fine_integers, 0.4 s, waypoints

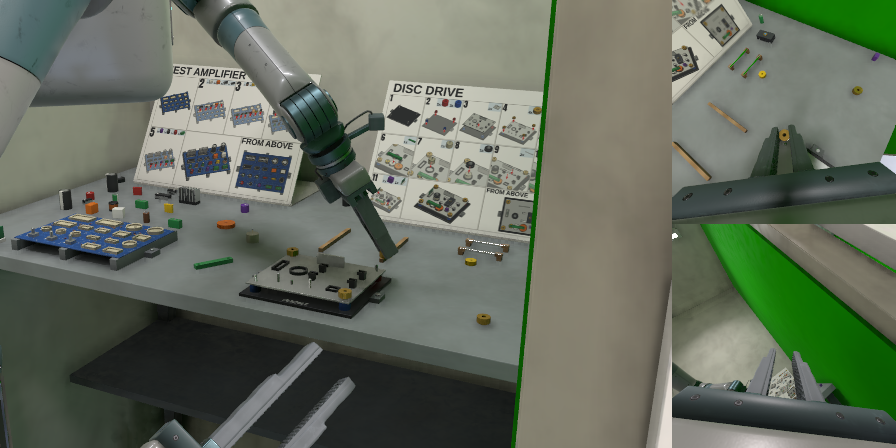R 221 -215 169, 81 36 46, 59 -43 -69, 30. L 514 335 65, 50 -2 -87, -4 -100 0, 18. Base. Camera 23 -802 512, 32 89 -31, 94 -33 1
22097,-21484,16934,-12102,2869,-16250,3018,51374,33465,6486,30208,-629,8088,1773,0,0,0

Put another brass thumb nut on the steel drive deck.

22097,-21483,16933,-12097,2866,-16252,3018,50640,33577,6389,30215,-632,8094,0,-10,6,0
